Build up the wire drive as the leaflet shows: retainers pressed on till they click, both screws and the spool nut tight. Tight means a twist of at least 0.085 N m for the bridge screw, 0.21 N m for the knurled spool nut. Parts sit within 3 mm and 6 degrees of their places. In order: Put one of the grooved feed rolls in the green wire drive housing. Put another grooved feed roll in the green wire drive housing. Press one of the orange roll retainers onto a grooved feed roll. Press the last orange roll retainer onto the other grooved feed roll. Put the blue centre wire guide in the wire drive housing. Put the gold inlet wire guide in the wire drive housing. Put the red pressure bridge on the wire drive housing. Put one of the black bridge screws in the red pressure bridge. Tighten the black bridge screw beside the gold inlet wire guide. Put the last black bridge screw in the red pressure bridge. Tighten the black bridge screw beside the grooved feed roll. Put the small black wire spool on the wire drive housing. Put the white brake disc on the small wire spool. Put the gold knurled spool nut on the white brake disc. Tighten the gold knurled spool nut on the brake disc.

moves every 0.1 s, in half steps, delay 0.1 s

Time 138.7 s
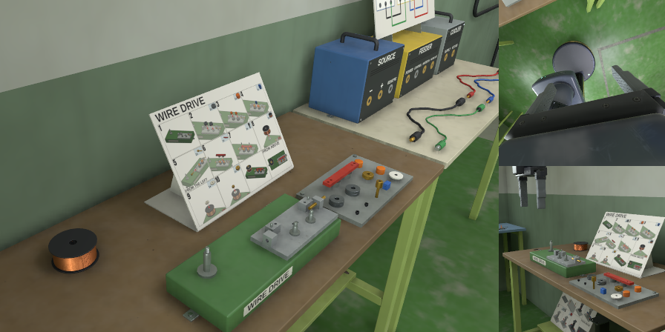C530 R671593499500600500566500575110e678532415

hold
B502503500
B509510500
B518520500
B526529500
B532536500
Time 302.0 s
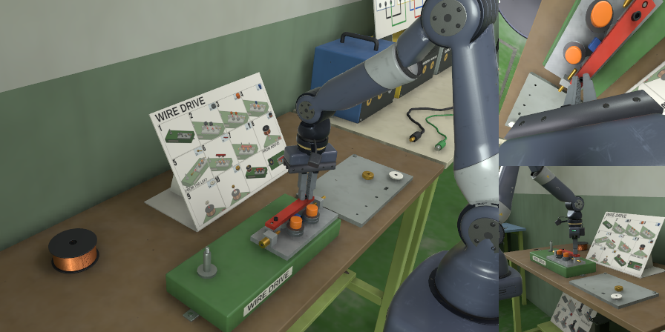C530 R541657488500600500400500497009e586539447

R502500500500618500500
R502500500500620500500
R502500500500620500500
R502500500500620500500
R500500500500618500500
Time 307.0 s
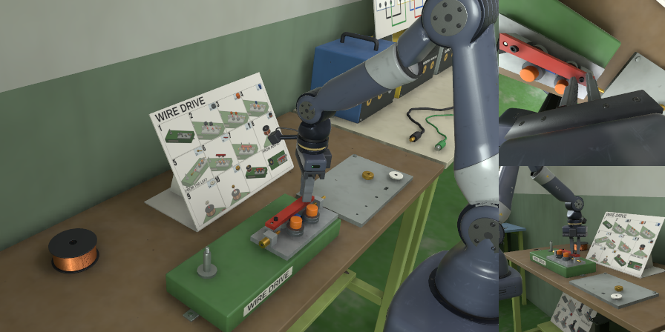C530 R541657488500600500471500596019e587539447

R502498500500380500500
R502498500500380500500
R500498500500382500500
R502500500500382500500
R502500500502380500500
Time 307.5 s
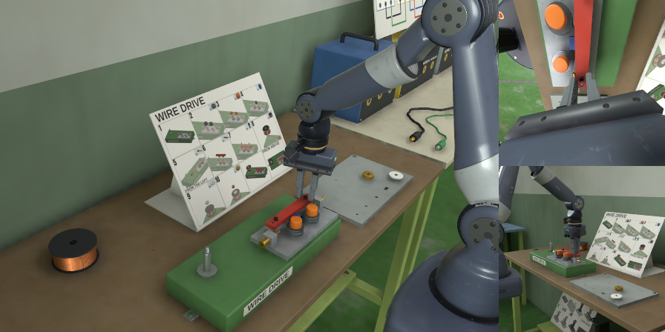C530 R541657488500600500401500515019e587539447

R502498500502382500500
R500498500500388500482
R500500500500430500500
R502500500500476500500
hold
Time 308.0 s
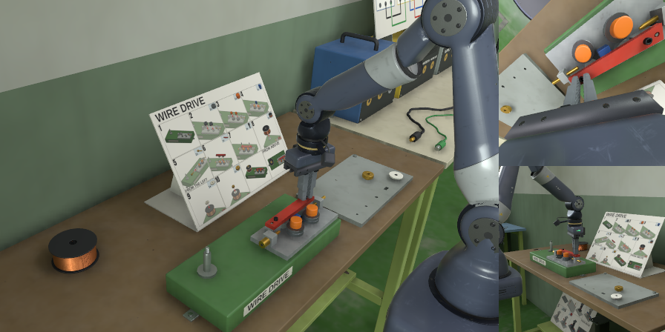C530 R540656488500600500418500443009e587539447

R502498500500508500500
R502498498500548500500
R502498498500590500500
R502500498500608500500
R502500500500612500500
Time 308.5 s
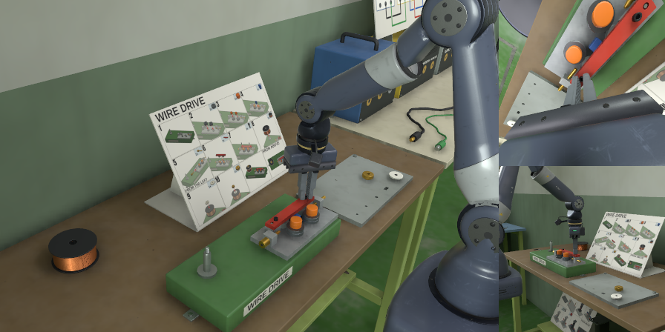C530 R541656488500600500400500494009e587539447

R502498500500614500500
R502498500500612502500
R502498500500612502500
R502498500500612500500
R502498500500612500500
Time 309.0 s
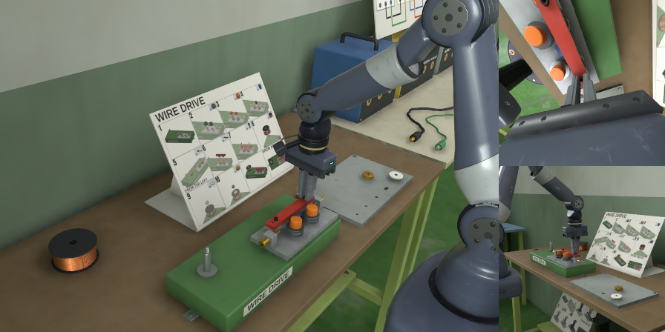C530 R541657488500600500446500584009e587539447

R500498500500614500500
R500498500500612500500
R500498500500610500500
R500498502500610502500
R500498502500614502500
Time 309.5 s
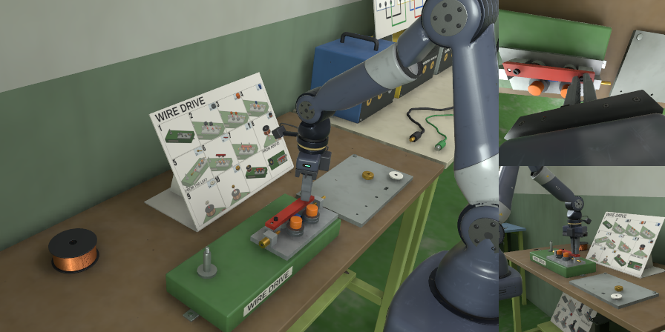C530 R541657488500600500547500588009e587539447

R500498502500612500500
R502498502500614500500
R502498502502612500500
R502498502502612500500
R502498502502612500500
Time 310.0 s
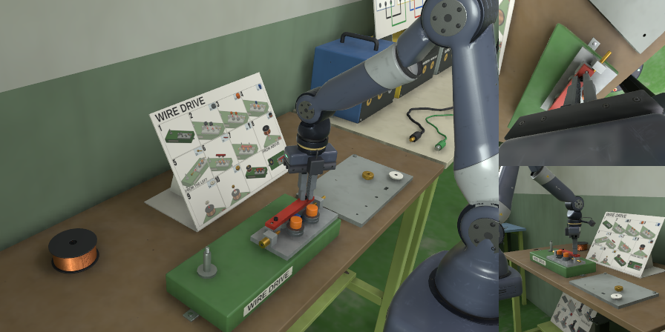C530 R541657487500600500600500502009e586539447

R502498502500612500500
R502496502500612500500
R502496502502614500500
R502496500502612500500
R500496500500612500500
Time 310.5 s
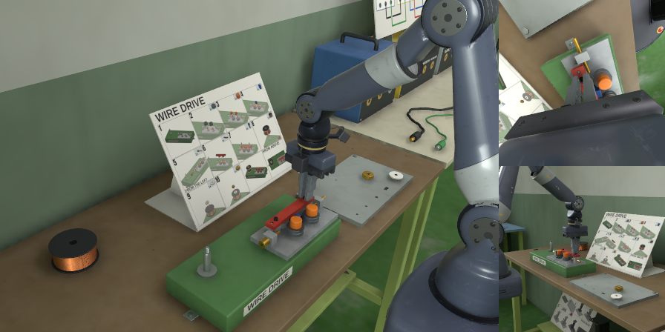C530 R541657488500600500551500414008e587539447

R502496500500614502500
R502496502500610502500
R502496502500590500500
R500496502500568500500
R500496502502548500500
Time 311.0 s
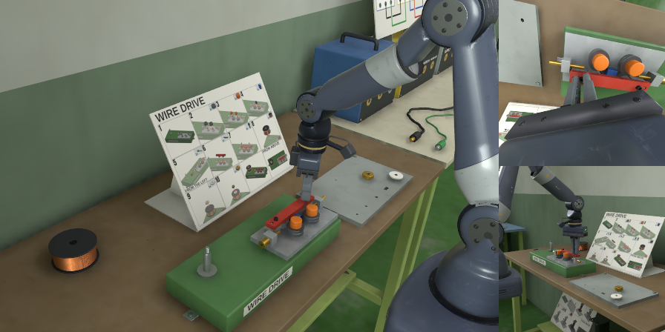C530 R541656488500600500466500406009e587539447

R502496502502532500500
R502496502500516500500
hold
hold
R502496502502498500514
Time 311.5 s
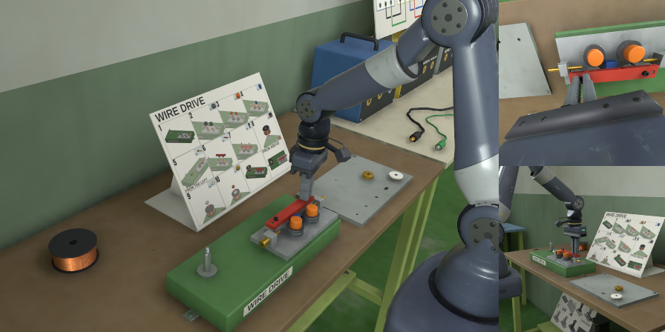C530 R541656488500600500452500412008e587539447

R502496502502498500510
hold
hold
R502500498500494500500
R502500498500462500500
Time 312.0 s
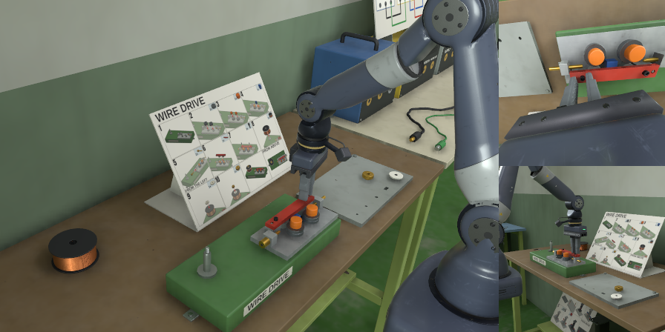C530 R541656488500600500454500411018e587539447

R502500500500426500500
R502500500500410500500
R502500500500408500500
R500500498500408500500
R500502500500410500500
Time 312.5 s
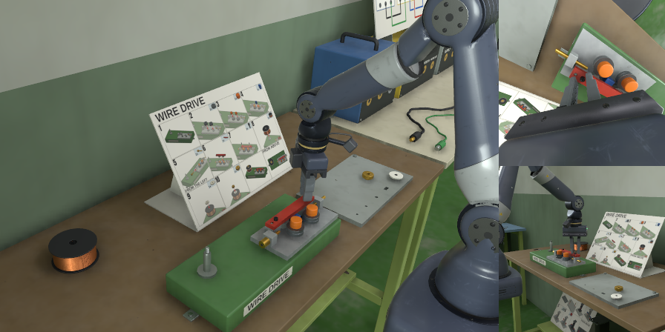C530 R541656488500600500531500405018e587539447

R500502500500410500500
R502500500500414500482
R502498498500444500500
hold
hold
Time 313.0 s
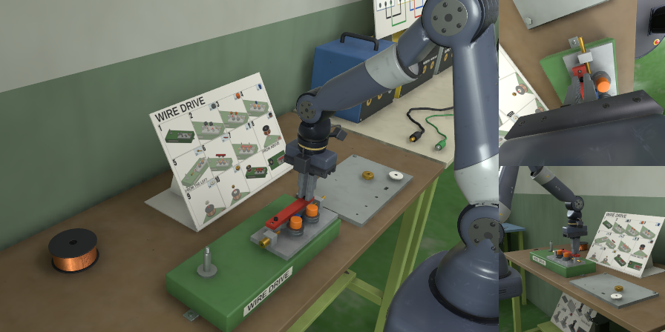C530 R541657488500600500578500438009e587539447

R502498500500506500500
R502498500500532500500
R502498500500558500500
R500498500500572500500
R500498500500574500500
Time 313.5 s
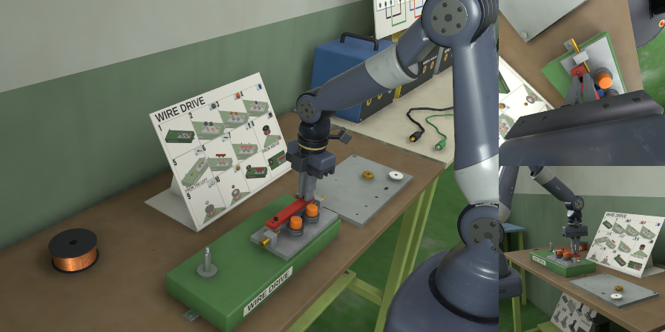C530 R541657488500600500551500414008e587539447

R500498500500566500500
R502498500500558500500
R502498500500546500500
R502498500500532500500
R500498500500518500500
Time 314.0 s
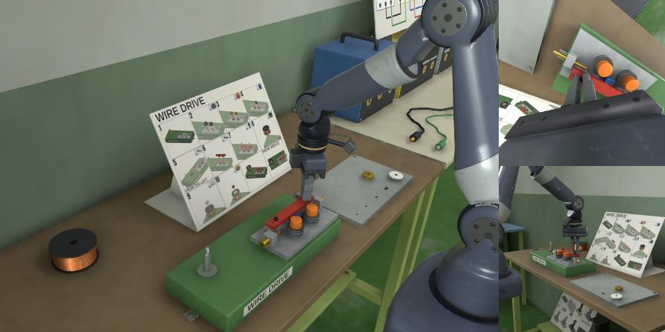C530 R541657488500600500505500400008e587539447

hold
hold
R500498500500500502515
R500498500500500502510
R502498500500500500500
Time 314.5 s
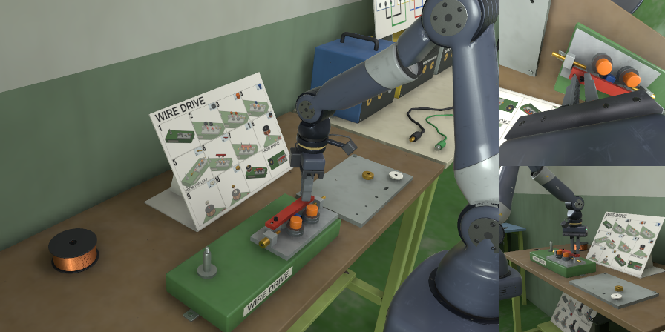C530 R540656488500600500502500400018e587539447

hold
R502498500
R502488500
R498478500500496500500
R473476493501476494500
R445480486501456488540
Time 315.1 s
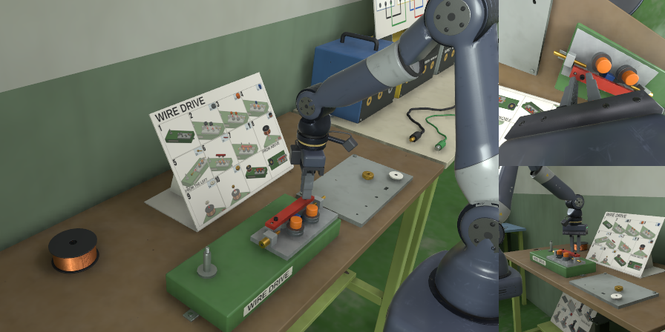C530 R540653488500600500506500400018e587539446

R425486483504444484540
R421488483506440485540
R419492483508438487540
R417494482508438487540
R417496482510438487540
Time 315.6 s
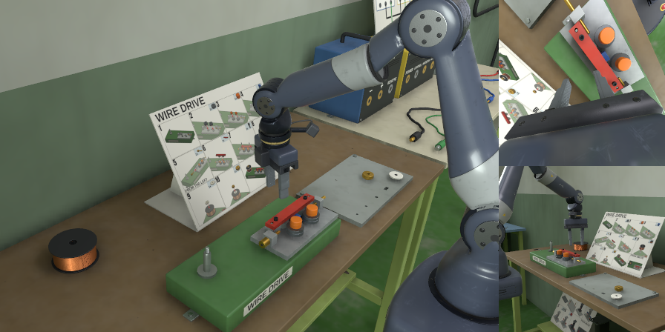C530 R519650483512599509557500418055e572545444

R417496484511438489540
R415496484513438491540
R415498484513438493533
R413500484515438496500
R411500486517438496500
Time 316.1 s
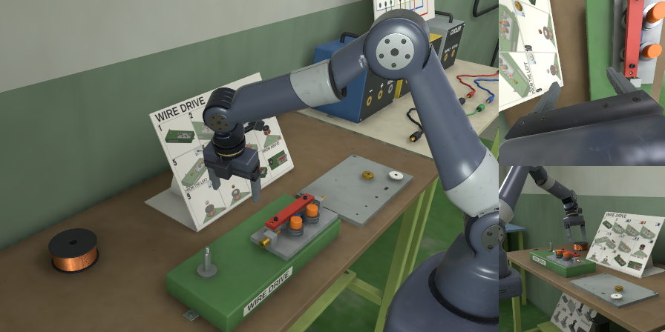C530 R495649478511595528593500464100e558553439

R411502486516438498500
R409504486516438500500
R409504484516438502500
R410504482516438504500
R410504482515438508500
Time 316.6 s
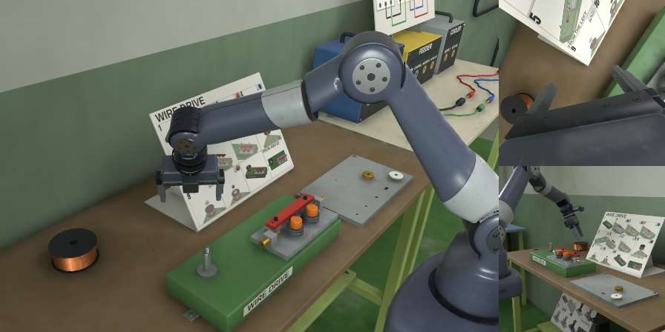C530 R470651473491590543598499522110e549561434

R408506479515438510500
R408508479515436510500
R408508477513436512500
R408510477511438513500
R408512475508438515500
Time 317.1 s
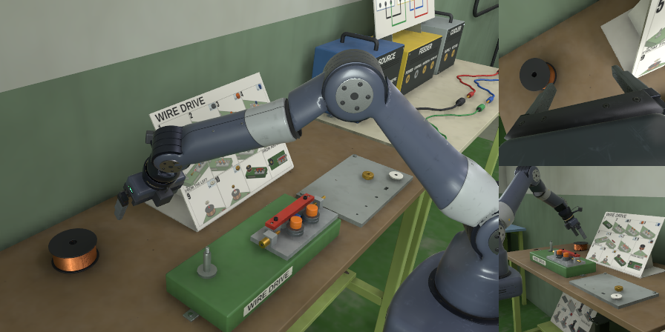C530 R444653467459582540568499573110e543568433

R408514475508436517500
R412516474506440517500
R408524473504450515500
R410530476503462510500
R434530482499480506500
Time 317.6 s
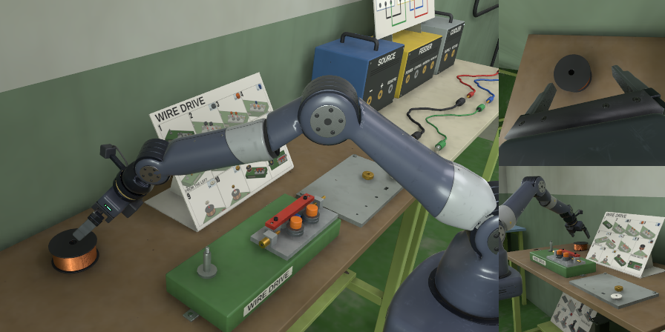C530 R419659459434573516523499597110e533586436

R459524489
R484512496
R496504500500500502500
R502496500
hold
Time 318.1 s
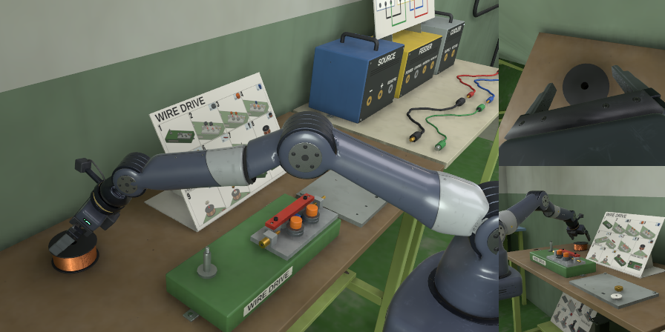C530 R410664457432572512517500599110e530595436

R504500500
R502516500
R500532500
R500536500
R502530500500500502500
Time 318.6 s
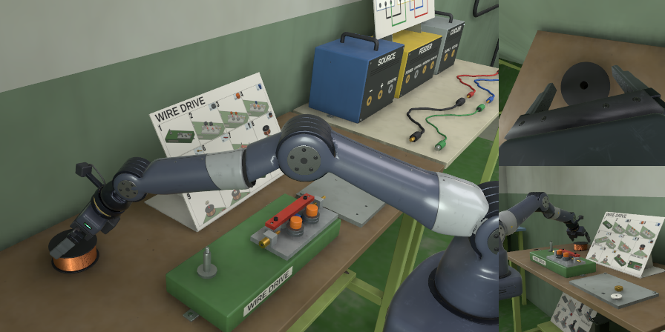C530 R410669457432572512517500599110e529599436

R502514500
R504504500
hold
R502498500500500500460
R502498500500500500460
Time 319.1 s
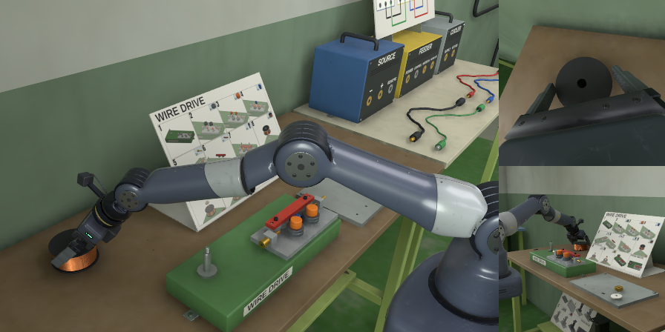C530 R410672457431572512517500599110e529600436

R502498500500500500460
R504496500500500500460
R504496500500500500490
R504496500500500500490
R504496500500500500490
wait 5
R508474499
R517452496500502500500
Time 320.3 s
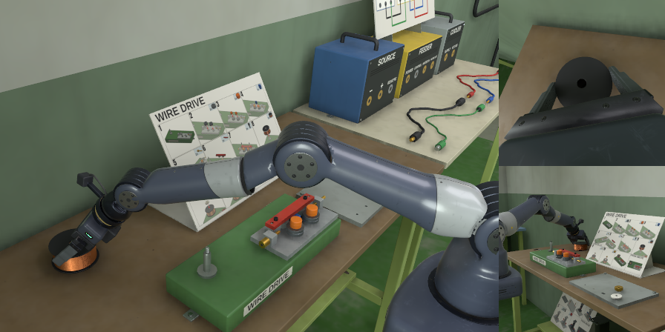C530 R410672457432572512517500599099e529599436

R535424490500508502500
R561408481500514502500
R577414477500520502500
R583430475500522502500
R590444474500520502500
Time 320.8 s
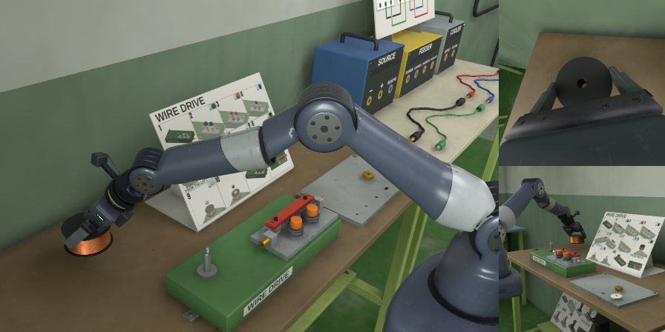C530 R424655453434572520529500596099e540572431

R594446473500520502500
R598452473500522502500
R598456471500522502500
R598462473500522500500
R598466473502522500500
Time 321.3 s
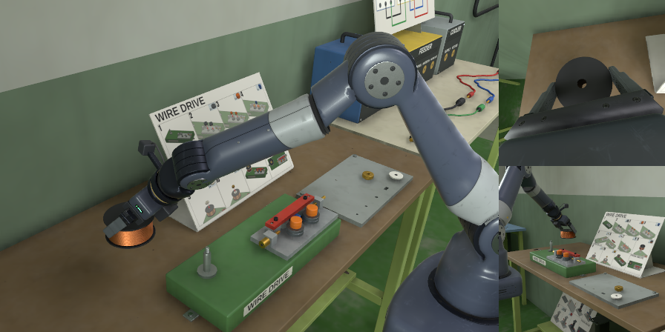C530 R450644446439572532547501588099e557552423

R600472471502520500500
R602476469500520502500
R602486471500518502500
R594494473500516500500
R573504478
